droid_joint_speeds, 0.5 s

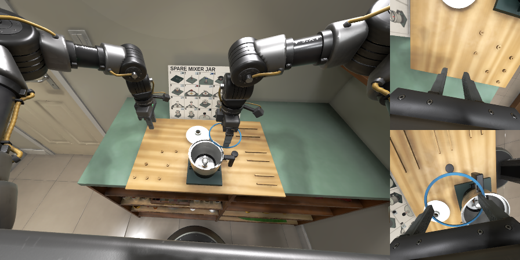R joints 112 13 -110 106 -70 15 93, 488 -95 189, 1 0 -100, -100 0 -1, 98. L joints 109 23 -123 93 -64 16 68, 566 224 144, 0 0 -100, -100 -1 0, 34. Torso joints 809. Base. Camera 128 4 621, 65 3 -76, 5 -100 0

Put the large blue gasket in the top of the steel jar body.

[-0.06, -0.28, 0.18, 0.21, -0.01, -0.09, 0.50, 0.07, 0.00, -0.01, 0.00, -0.01, 0.00, 0.00, 0.00, 0.69, 0.000, 0.000, 0.000, 0.000]
